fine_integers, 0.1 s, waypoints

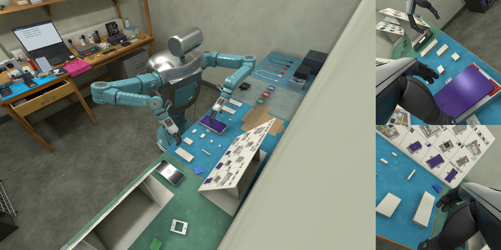R 473 -325 96, 0 0 -100, 100 0 0, 75, tips 15 2 124, 21 91 125, 4 92 125. L 493 -10 77, 0 0 -100, -22 97 0, 96, tips 15 9 124, 21 -103 125, 4 -103 125. Base. Camera 999 -622 846, -54 41 -73, 63 78 -2
47339,-32541,9607,22167,22252,-7,7451,1478,199,12421,2123,9142,12536,410,9157,12507,49272,-976,7678,3523,-31204,-11,9600,1470,865,12400,2124,-10262,12466,378,-10274,12526,0,0,0

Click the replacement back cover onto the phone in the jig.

47321,-32519,9629,22214,22298,-70,7381,1484,196,12421,2121,9160,12534,420,9113,12508,49075,135,8942,3208,-31295,139,9600,1478,1207,12281,2121,-10551,12363,383,-10597,12467,8,-66,-4
